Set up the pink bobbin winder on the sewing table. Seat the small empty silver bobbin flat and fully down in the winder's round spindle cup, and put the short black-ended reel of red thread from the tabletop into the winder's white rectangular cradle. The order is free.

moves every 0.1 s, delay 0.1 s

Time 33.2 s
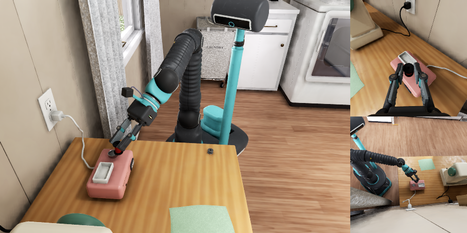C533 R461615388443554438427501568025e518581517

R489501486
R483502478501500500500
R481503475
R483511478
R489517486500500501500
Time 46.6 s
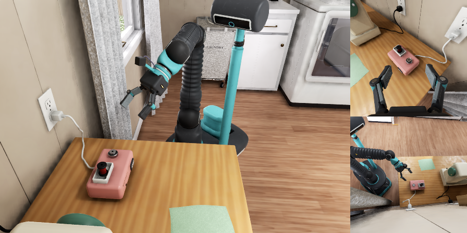C533 R469601410442557442430500571080e523581537

hold
hold
hold
hold
hold
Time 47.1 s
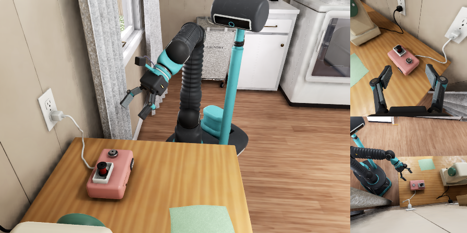C533 R469601410442557442430500571080e523581537

done
